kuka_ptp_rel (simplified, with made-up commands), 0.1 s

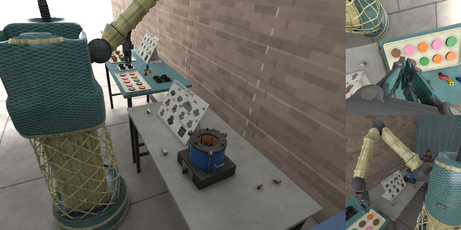R joints 166 48 -6 131 -67 -48 -33, 506 -423 321, 0 0 -100, 93 -36 0, 3. Torso joints 705. Base. Camera -1206 -246 892, 80 -27 -54, -30 -95 3

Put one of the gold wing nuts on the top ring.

PTP_REL {A1 0.12, A2 0.03, A3 -0.10, A4 0.05, A5 -0.03, A6 0.01, A7 -0.02}
GRIP(0.4)
SET_base({forward -1.0, left 0.0, turn_left 0.08})
